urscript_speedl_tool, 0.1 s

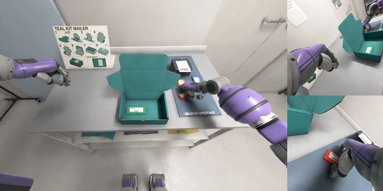R 257 538 383, 0 100 0, -47 0 88, 22, tips 16 21 107, 17 72 107, 6 45 63, -10 43 56. L -299 297 268, 10 99 14, -56 17 -81, 0, tips 14 -46 123, 21 -51 124, 5 -47 123, -10 -43 56. Base. Head 0 54. Camera 1362, 0 81 58, 100 0 0

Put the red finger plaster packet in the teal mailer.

speedl(in_tool([0.001, -0.001, -0.035, 0.00, 0.00, 0.00]), a=5) # right
rq_move(237) # right
set_thumb([0.000, 0.000, 0.000]) # right
set_index([0.000, 0.000, 0.000]) # right
set_middle([0.000, 0.000, 0.000]) # right
set_ring([0.000, 0.000, 0.000]) # right
speedl(in_tool([0.000, 0.000, 0.000, 0.00, 0.00, 0.00]), a=5) # left
rq_move(255) # left
set_thumb([0.000, 0.000, 0.000]) # left
set_index([0.000, 0.000, 0.000]) # left
set_middle([0.000, 0.000, 0.000]) # left
set_ring([0.000, 0.000, 0.000]) # left
set_base([0.000, 0.000, 0.00])
set_head([0.00, 0.00])
